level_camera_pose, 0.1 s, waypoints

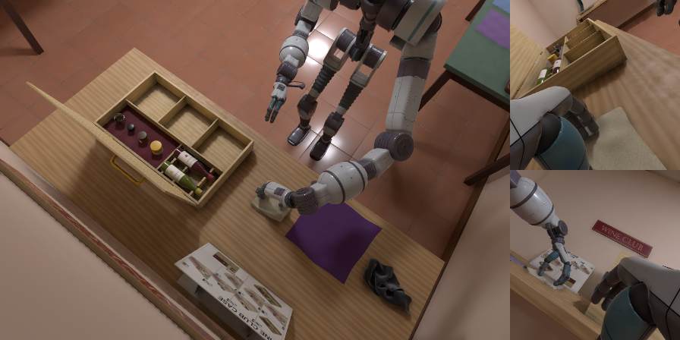R 189 1343 862, -29 64 -71, -24 -77 -59, 60, tips 21 18 153, 30 98 155, 6 98 155. L 185 1355 458, -2 100 1, 85 2 -52, 63, tips 21 -16 153, 30 -100 154, 5 -99 155. Base. Camera 2197, 7 91 40, 100 -8 0
R547836465471564429476423441060t500500500i500500500m500500500 L546839365498600501585502448063t500500500i500500500m500500500 B500500500

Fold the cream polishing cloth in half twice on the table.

R547836465471564429475423441060t500501500m500499500 L546840366499600501587502451063t501499500m500499500 B501500500
